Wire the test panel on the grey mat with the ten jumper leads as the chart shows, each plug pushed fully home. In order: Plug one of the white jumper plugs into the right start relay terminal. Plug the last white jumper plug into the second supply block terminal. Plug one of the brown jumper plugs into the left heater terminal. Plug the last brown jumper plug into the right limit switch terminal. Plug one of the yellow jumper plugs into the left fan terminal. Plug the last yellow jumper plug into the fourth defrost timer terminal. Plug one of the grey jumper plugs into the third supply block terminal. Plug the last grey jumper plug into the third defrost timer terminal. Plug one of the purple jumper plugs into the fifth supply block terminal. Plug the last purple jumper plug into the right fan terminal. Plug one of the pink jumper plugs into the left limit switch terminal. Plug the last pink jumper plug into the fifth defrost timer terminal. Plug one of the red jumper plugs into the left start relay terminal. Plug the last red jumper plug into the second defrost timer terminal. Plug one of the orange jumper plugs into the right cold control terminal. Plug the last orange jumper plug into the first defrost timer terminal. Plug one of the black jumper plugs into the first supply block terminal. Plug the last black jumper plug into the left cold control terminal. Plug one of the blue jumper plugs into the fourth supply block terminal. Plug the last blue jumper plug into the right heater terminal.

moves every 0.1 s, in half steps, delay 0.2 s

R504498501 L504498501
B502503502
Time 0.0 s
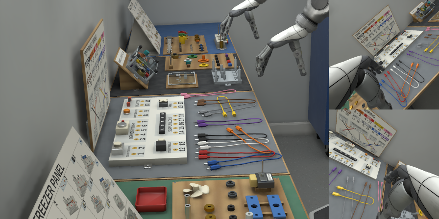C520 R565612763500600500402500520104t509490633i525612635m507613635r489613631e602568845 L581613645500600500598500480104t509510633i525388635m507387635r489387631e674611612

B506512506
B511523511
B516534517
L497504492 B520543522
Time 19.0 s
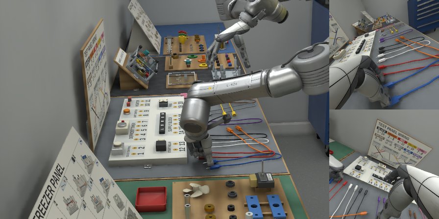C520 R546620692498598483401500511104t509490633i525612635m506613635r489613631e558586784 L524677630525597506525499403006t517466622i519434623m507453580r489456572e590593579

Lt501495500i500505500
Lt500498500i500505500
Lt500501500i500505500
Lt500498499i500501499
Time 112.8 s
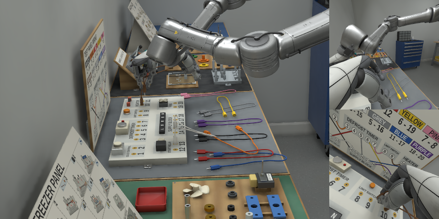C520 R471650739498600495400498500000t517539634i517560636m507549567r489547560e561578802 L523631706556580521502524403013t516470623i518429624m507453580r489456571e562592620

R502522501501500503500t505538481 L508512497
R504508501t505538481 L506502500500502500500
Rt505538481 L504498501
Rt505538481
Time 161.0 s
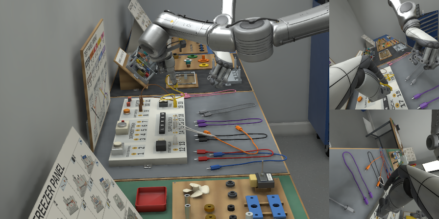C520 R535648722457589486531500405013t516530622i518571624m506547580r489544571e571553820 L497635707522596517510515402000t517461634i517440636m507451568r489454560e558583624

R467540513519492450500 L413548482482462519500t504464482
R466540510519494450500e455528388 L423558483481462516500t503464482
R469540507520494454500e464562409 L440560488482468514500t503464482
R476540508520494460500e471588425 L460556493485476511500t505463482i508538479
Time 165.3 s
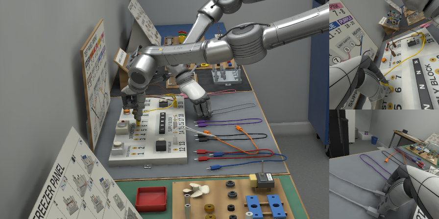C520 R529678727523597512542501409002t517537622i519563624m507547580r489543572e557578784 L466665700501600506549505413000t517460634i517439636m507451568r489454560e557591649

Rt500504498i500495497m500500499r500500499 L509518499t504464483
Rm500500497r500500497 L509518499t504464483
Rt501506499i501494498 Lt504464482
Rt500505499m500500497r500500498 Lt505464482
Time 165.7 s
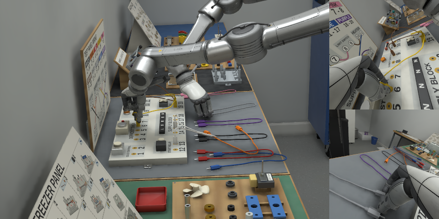C520 R529678727523597512542501409000t518538622i519562624m507547580r489543571e557579784 L467666700500600506549505413000t517461634i518439636m507451568r489454560e557592652

Lt505464482
Rr500501499 Lt505464482
Lt505464482
Lt505464482
R502498501 L507506498t504467485i507536481m500500501r500500501
R502492501 L507500498t501483493i503519491m500500502r500501505
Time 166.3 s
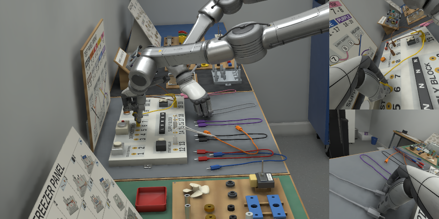C520 R529678727524597511542500409000t518539622i519561624m507547576r489544568e557579784 L466666700500600506549505413000t517460634i518439636m507451568r489454560e557592653

R502482501 L510496497t499501499i500499498m500501507r500503507
R500476500t501506498r500500499 Lt499507500i499491499m500502511r500501506
R503474499501506498500t501507498i501495498m500500499 L509494499t499508501i499490500m500501508r500501506
R504478501502516494500t501508497i501494497m500501498r500500498 L513490501t499507501i499491500m500500505
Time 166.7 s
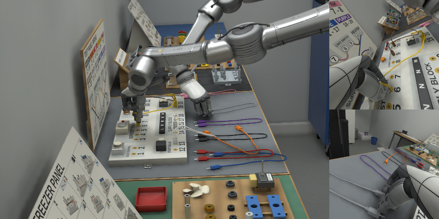C520 R529676727524596511542500409000t518539622i519560624m507547576r489544568e557577785 L466666700501600506549505413001t517462634i517439635m507452571r489455565e557592651

R503482503504524491500t501509497i501493497 L518482505t500502500i499493500r500501503
R501482503503532486500t501509496i501492496m500500498r500500498 L524472509
R500482504503536486500t501510496i502491496 L532458512t500499500i499497501e499480446
R500480506501538485500t501511496i502490495m500500498 L539446515i500500501e498470444
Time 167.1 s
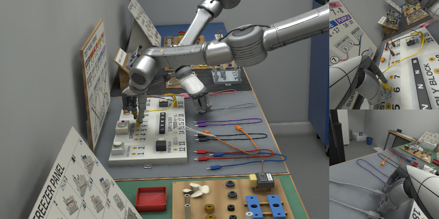C520 R529672727527596510535500406000t518539622i519561624m507547575r489544566e557573788 L467665700501600506549505413012t515470634i517430635m507453580r489456570e557592646

R502480505499538485500t501512496r500501499 L539444515501494498500i500503500e498468454
R503480508499538485500t501512495i501489494 L531456510500488494500i500504500e499472474
R503482510499540485500t501513495i502488494 L528464506500478489500
R503482510498540484500t501514494 L536466507500466483500
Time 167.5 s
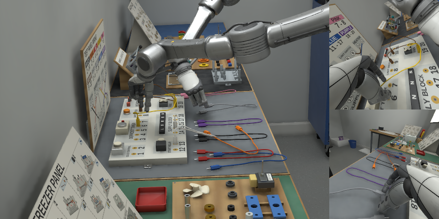C520 R529668728541591502505500400000t518539622i520560624m507548572r489545564e558572795 L474655704501600506551505414013t515469634i516427636m507453580r489457571e557586632

R505482510498538484500t501515494i502487493 L547468507502460479500
R506482511495538485500t501515493i502486492m500500499r500500499 L555470508502456477500
R506482511494540487500t501516493i503485492 L559474508505454476500
R506482513492540486500t501517493 L561476508507452475500
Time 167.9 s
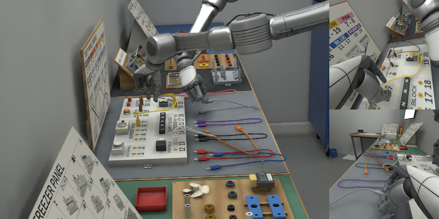C520 R529664729551585488475501403000t518540623i519560624m507548572r489545564e561569804 L482648705510599507569498428011t515469634i516430636m507453580r489457571e558578624

R506484513492538486500t501518492i503484491m500500499r500500499 L563478509509452476500
R508486514491538486500t502518492 L563482509511454476500
R508484514490538488500t502518491i503482490m500501499 L565484510512454479500e509504476
R509484514489540489500t502519491m500501499r500501499 L567486511516454480500
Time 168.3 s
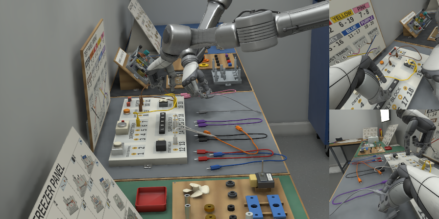C520 R530660731553579468448501414000t518540623i520561624m507548571r489545563e567569815 L495643708523596518589487456011t515469634i516430636m507453580r489457571e560576617

R511486515489540489500t502520490i502481489m500501499 L568486513518456481500
R513486516486538491500t502521490m500500499 L570490514520456482500
R511486515486538492500t502521489i504481488m500500499r500500499 L572494515521456484500
R511488515486538492500t502521489m500500499 L571496516522454487500
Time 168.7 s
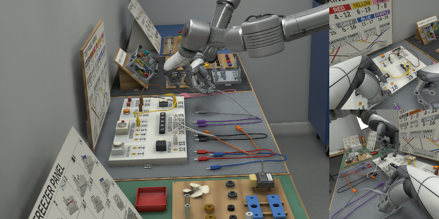C520 R531656734547571448425501433000t518540623i519560624m507549569r489546561e576572828 L509639711527589538596477487011t515469634i516430636m507453580r489457571e563579610

R514490514486538492500t502521489 L571498521523454490500
R516490515485540494500t503521489m500500499 L572502524524456492500
R516490515484538496500t503521490 L568508528525458497500e524580511
R517492513484536496500t503521490 L564514535524458499500e523586528
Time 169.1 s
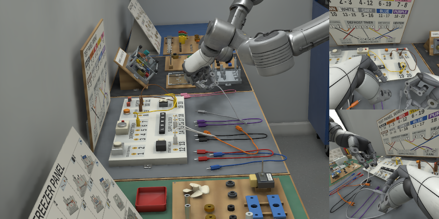C520 R533654736534562429410500457000t518540622i519560624m507549568r489546561e590582840 L524638716517579559594468515011t515469634i516430636m507453580r489457571e568590605

R514496509486532497500t503521490 L548520536520464499500
R512502502489526500500t503521490 L528524534515476501500
R508502497491516501500t503521489 L512520524508486501500
R504500495496508500500t503521489i504481489 L505508510
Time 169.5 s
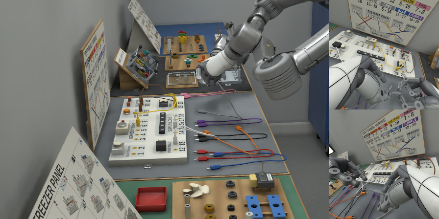C520 R535651739515553417402501482000t518540623i520560624m507549568r489546561e609600848 L536639724497567574585462537011t515469634i516430636m507453580r489457571e573608609

Rt503521489
Rt503522489i504481489
Rt503522489
Rt503522489
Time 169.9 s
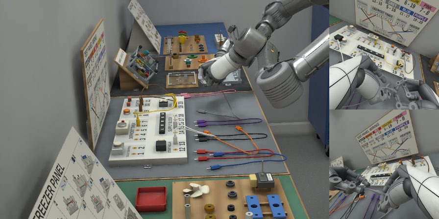C520 R535652739509550414400501490000t518540622i519560624m507549568r489546561e616609847 L537642727492564576583461541011t515469634i516430636m507453580r489457571e575614613

Rt503522489
R501498496t503522489 L501500498
Rt503522489
Rt503522489 L501500498
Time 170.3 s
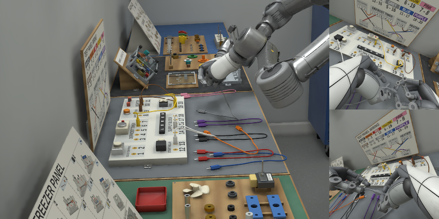C520 R535652739508550414400500490000t518540622i519560624m507549568r489546561e616609847 L537642727492564576583461541011t515469634i516430636m507453580r489457571e575614613

Rt503522489
Rt503522489
Rt503522489 L503500499
Rt503522489 L503504510497500501500
Rt503522489 L502512522494500500500
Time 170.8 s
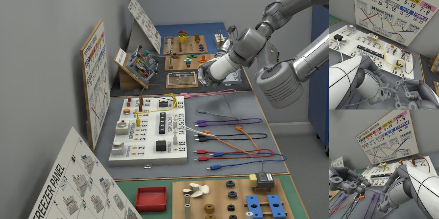C520 R535652739509550414400500490000t518540622i519560624m507549568r489546561e616609847 L536642727492564576583461541011t515469634i516430636m507453580r489457571e575614614

R503498499t503522489 L499518530494500500500
Rt503522489 L500522528e492508531
Rt503522489 L501516520e495506519
Rt503522489 L500510511e498504512
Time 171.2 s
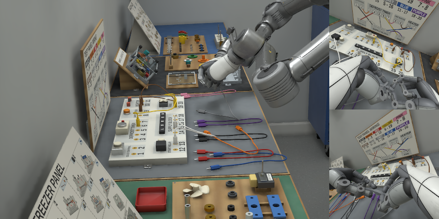C520 R535652739509550414400500490000t518540622i519560624m507549568r489546561e616609847 L536646732493567574583463542011t515469634i516430636m507453580r489457571e573615619

Rt502522489
Rt502522489 L502500501
Rt502522489
Rt502522489
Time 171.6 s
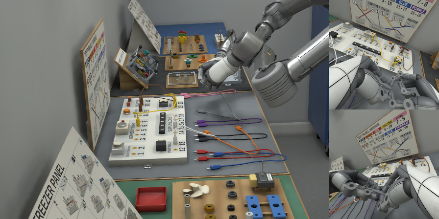C520 R535652739509550414400500490000t518540622i519560624m507549568r489546561e616609847 L536648735492567574583463542011t515469634i516430636m507453580r489457571e572616622

Rt502522489 L503498499
Rt502522489
Rt502522489 Lm499500501
Rt502522489
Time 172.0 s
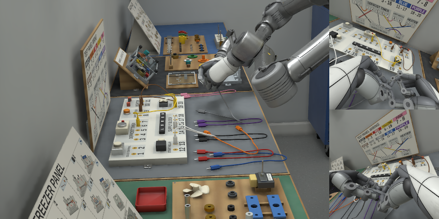C520 R535652739509550414400500490000t518540622i519560624m507549568r489546561e616609847 L536648735492567574583463542011t515469634i516430636m507453580r489457571e573616622

Rt502522489
Rt502522489 Lm500500501
Rt502522489i504481490
Rt502522489
Rt502522489
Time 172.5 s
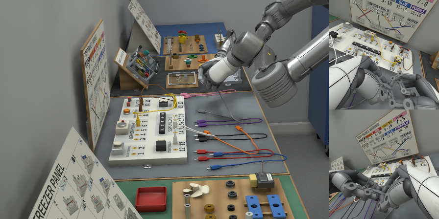C520 R535652739509550414400500490000t518540622i519560624m507549568r489546561e616609847 L536648735492567574583463542011t515469634i516430636m506453580r489457571e573616622

Rt502522489
Rt502522489
Rt502522489
Rt502522489
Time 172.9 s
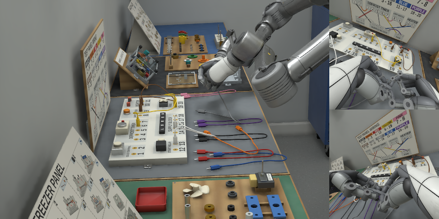C520 R535652739509550414400500490000t518540623i519560624m507549568r489546561e616609847 L536648735492567574583463542011t515469634i516430636m506453580r489457571e573616622

Rt502522488 Lm501500501
Rt502522488
Rt502522488
Rt502522489 Lt500498500i500503500m499500500
Rt502522489 Lt501495500i501506500
Rt502522488 Li501506500
Rt502522488 Lt501496500i501506500
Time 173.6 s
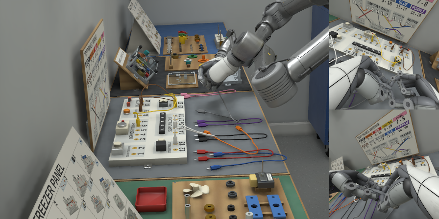C520 R535652739509550414400500490000t518540623i519560624m507549568r489546561e616609847 L536648735492567574583463542010t515468634i516431636m507453581r489457571e573616622

Rt502522489 Lt501496500i501506500
Rt502522489i504482490 Lt501496500i500502499
Rt502522489 Lt500493498i501510497m500500499
Rt502522489 Lt502478492i504524490m500500497r500499497
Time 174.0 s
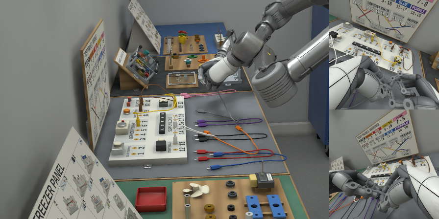C520 R535652739509550414400500490000t518540623i519560624m507549568r489546561e616609847 L536648735492567574583463542002t516463634i517437636m506453580r489457571e573616622

Rt502522489 Lt504466484i507536482m500500496r500500497
Rt502522489 Lt505463482i508538479m500500497r500500497
Rt502522489 Lt505464482m501500497r500500497
Rt502522488 Lt505464482m501500497r500500497
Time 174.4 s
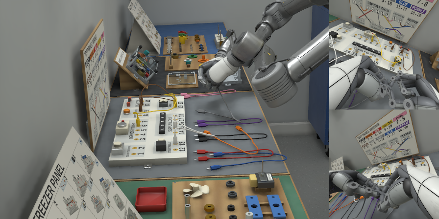C520 R535652739509550414400500490000t518540623i519560624m507549568r489546561e616609847 L536648735492567574583463542000t517461634i517440636m506453577r489457569e573616622

Rt502522488 Lt505464482m500500497r500500497
Rt502522488 Lt505464482m500500497r500499497
Rt502522488 Lt505464482m500500497r500499497
Rt502522488 Lt505464482m500500497r500499497
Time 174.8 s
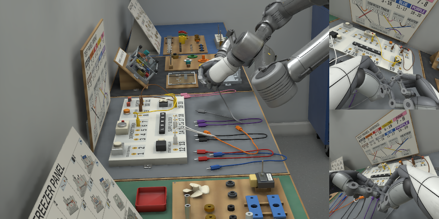C520 R535652739509550414400500490000t518540623i519560624m507549568r489546561e616609847 L536648735492567574583463542000t517461634i517439636m507453573r489456565e573616622

Rt502522488 Lt505464482m500500497
Rt501516492i502487493 Lt505464482m500499497r500499498
Rt501505498i501496498 Lt505464482
Rt500499500i500501500 Lt505464482r500498499
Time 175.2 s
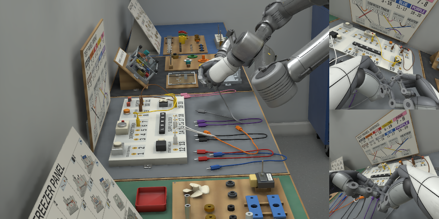C520 R535652739508550414400500490000t518540623i519560624m507549568r489546561e616609847 L536648735492567574583463542000t517461634i517439636m507453570r489455561e573616622

Lt505464482
Rt500499500i500501500 Lt504464482
Rt500499500i500501500 Lt504464482
Rt499497500i499504500 L503498499t504464482
